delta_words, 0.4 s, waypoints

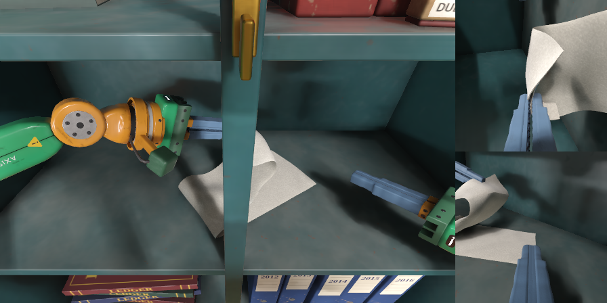R 221 270 274, -59 17 79, 80 -1 60, 0. L 9 217 343, 81 35 47, -30 94 -18, 3. Head 0 38. Camera 350, 0 61 79, 100 0 0

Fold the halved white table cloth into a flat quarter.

R right 0 tipaway 0 L right 16 down 2 away 12 tipaway 0 close 3
